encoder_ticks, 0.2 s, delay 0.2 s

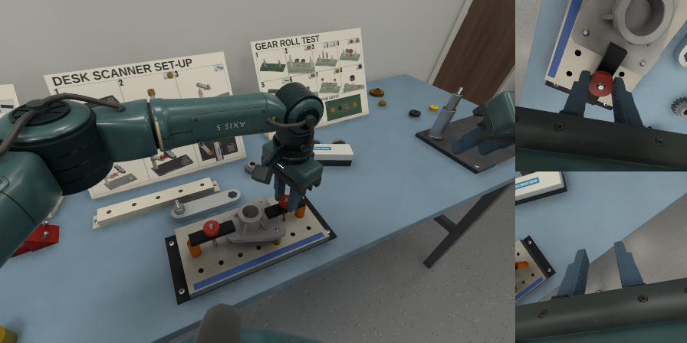R joints 120 93 -99 127 -99 85 41, 400 -405 235, 49 -7 -87, -14 -99 0, 34. L joints 89 -6 -94 70 -89 86 -163, 446 -111 92, 0 0 -100, 86 51 0, 28. Torso joints 399. Base. Camera 112 -10 483, 73 -9 -67, -12 -99 0
3410,3110,920,3490,923,3015,2517,34,3066,1975,979,2845,1032,3031,197,28,399,0,0,2048

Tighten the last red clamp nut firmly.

3410,3109,920,3490,923,3015,2517,34,3067,1969,978,2839,1032,3035,197,39,399,0,0,2048
